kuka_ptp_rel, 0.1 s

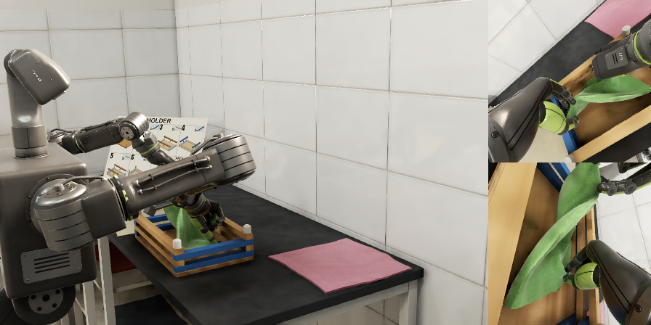R joints 102 4 -111 102 -129 56 -131, 467 106 31, 36 -22 -91, 50 86 -1, 0, tips 12 39 125, 17 53 126, 6 44 69, -10 40 61, -21 40 55. L joints 84 71 -68 128 79 -82 52, 405 247 129, -13 -7 -99, -99 11 12, 22, tips 15 -28 124, 24 -65 126, 6 -65 125, -10 -40 66, -21 -40 59. Torso joints 305. Base. Camera -138 -1168 549, 47 85 -21, 87 -49 -3

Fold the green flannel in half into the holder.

R: PTP_REL {A1 0.40, A2 0.22, A3 0.21, A4 0.26, A5 0.44, A6 0.09, A7 -0.21}
R: GRIP(0.6)
R: SET_middle({middle_x 0.0, middle_y 0.0, middle_z -0.9})
R: SET_ring({ring_x 0.1, ring_y 0.4, ring_z -1.5})
L: PTP_REL {A1 0.02, A2 0.00, A3 0.01, A4 0.05, A5 0.00, A6 -0.02, A7 0.04}
L: GRIP(21.8)
